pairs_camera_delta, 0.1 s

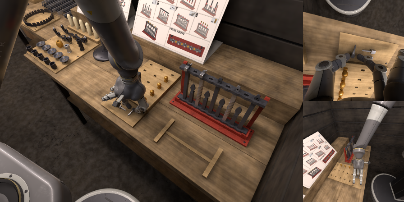R -78 25 785, -1 58 81, -87 -41 28, 18, tips 0 -22 176, 30 124 157, 0 20 178, -30 125 157. Base. Camera 668, -6 -61 -79

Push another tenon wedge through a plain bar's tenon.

position x=+1 y=+2 z=+3 rotation rx=+0.1 ry=+0.1 rz=-0.1 grip=-10 thumb thumb_x=+0 thumb_y=+4 thumb_z=+0 index index_x=+0 index_y=+0 index_z=+0 middle middle_x=+0 middle_y=-4 middle_z=+0 ring ring_x=+0 ring_y=+0 ring_z=+0 | base forward=+0 left=+0 turn_left=+0.0
